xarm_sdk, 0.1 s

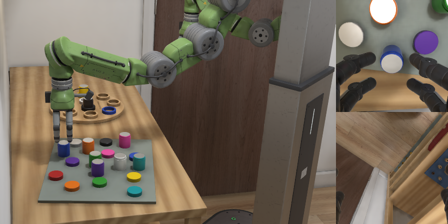R 410 -97 140, 0 0 -100, 0 100 0, 126, tips 18 -74 147, 18 74 147, -18 74 147, -18 -74 147. L 337 657 80, 0 0 -100, -72 69 0, 40, tips 19 28 146, 18 -28 146, -18 -28 146, -18 28 146. Base. Camera -798 1706 802, 54 -75 -39, -80 -60 5
right.set_servo_cartesian([409.7, -96.9, 140.1, -180.0, -0.1, 180.0])
right.set_gripper_position(850)
right.move_thumb(18.4, -73.8, 146.7)
right.move_index(18.4, 73.6, 146.7)
right.move_middle(-18.4, 73.6, 146.7)
right.move_ring(-18.4, -73.6, 146.7)
left.set_servo_cartesian([336.6, 656.5, 80.0, 179.9, -0.1, -133.6])
left.set_gripper_position(268)
left.move_thumb(18.6, 28.0, 146.3)
left.move_index(18.4, -27.7, 146.3)
left.move_middle(-18.4, -28.4, 146.3)
left.move_ring(-18.4, 27.9, 146.4)
base.move(0.0, 0.0, 0.0)

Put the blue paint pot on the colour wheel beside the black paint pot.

right.set_servo_cartesian([409.6, -96.8, 140.2, -180.0, 0.0, 180.0])
left.set_servo_cartesian([336.3, 656.9, 75.3, 179.9, -0.2, -133.6])
left.set_gripper_position(269)
left.move_thumb(18.2, 28.2, 145.9)
left.move_index(18.4, -27.5, 146.2)
left.move_middle(-18.4, -28.0, 146.3)
left.move_ring(-18.4, 27.8, 146.5)
base.move(0.0, 0.1, 0.0)
